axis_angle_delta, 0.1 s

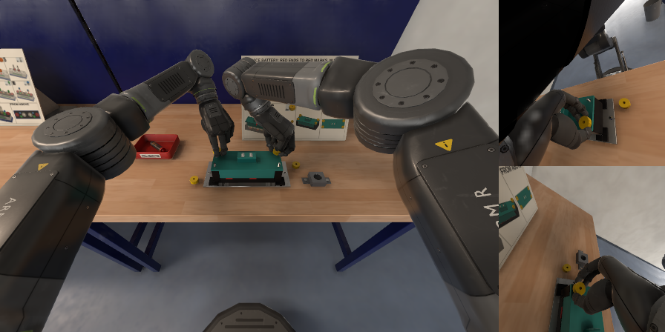R 563 -84 83, 0 0 -100, -38 -92 0, 17, tips 16 31 124, 24 62 125, 5 62 125, -10 43 56, -22 42 51. L 563 100 83, -1 -1 -100, 87 49 -1, 17, tips 17 -30 124, 24 -63 125, 5 -61 125, -10 -43 56, -22 -41 51. Base. Head 0 36. Camera 169 1 412, 70 0 -71, 0 -100 0

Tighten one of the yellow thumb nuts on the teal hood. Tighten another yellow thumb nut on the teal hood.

right position: 0.0 0.0 0.0; rotation: 0.28 0.02 0.96 0.5; gripper: 0.4; thumb: 0.0 0.0 0.0; index: 0.0 0.0 0.0; ring: 0.0 0.0 0.0; little: 0.0 0.0 0.0
left position: 0.0 0.1 0.0; rotation: 0.82 -0.42 0.39 0.7; gripper: 0.4; thumb: 0.0 0.0 0.0; ring: -0.1 0.0 0.1; little: 0.1 0.0 0.1
base: 0.0 0.0 0.0
